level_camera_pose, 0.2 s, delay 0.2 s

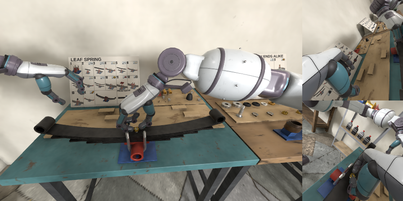R -55 303 305, -7 100 -2, -94 -7 -34, 6, tips 24 39 133, 27 77 136, 8 54 93. L -335 233 429, 19 97 18, -69 26 -68, 57, tips 21 -19 153, 30 -97 155, 6 -96 155. Base. Head -4 31. Camera 402, 0 52 86, 100 0 0
R486576326493600498406493466006t500500500i500500500m500500500 L416558357519597518431526432057t500500500i500500500m500500500 B500500500 E500500

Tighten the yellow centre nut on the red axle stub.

R486576326493600498406493467000t500505500i500495500
